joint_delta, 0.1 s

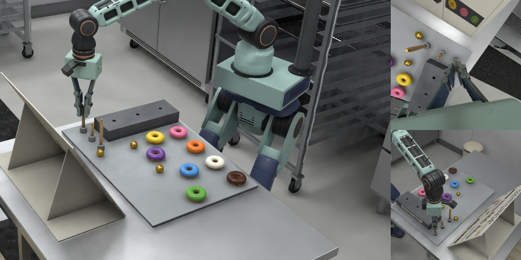R joints 19 50 -8 62 6 69 -51, 616 -243 90, 0 0 -100, 42 -91 0, 8. Torso joints 343. Base. Camera 1871 941 1098, -72 -45 -52, -57 81 9

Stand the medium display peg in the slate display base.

R501489500485498527501492 B500500500
